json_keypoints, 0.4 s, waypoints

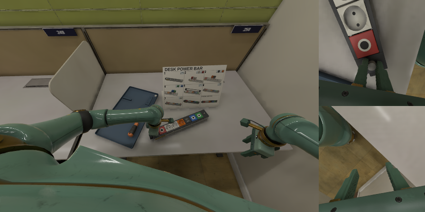R 346 -319 923, 0 0 -100, 96 -26 0, 58. L 349 110 804, 0 -1 -100, -99 -14 0, 17. Base. Head 16 54. Camera 117 20 1424, 56 16 -81, 27 -96 0
{"right": {"points": [346.5, -319.3, 1042.5, 308.6, -309.2, 922.6, 383.6, -329.7, 922.4]}, "left": {"points": [349.6, 110.3, 923.7, 330.9, 107.2, 803.7, 367.3, 112.2, 803.6]}, "base": [0.0, 0.0, 0.000], "head": [0.275, 0.949]}

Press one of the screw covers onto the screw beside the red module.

{"right": {"points": [346.2, -319.3, 1042.9, 308.4, -309.2, 923.0, 383.3, -329.7, 922.8]}, "left": {"points": [349.4, 110.4, 923.3, 339.5, 108.2, 803.3, 359.3, 110.9, 803.3]}}
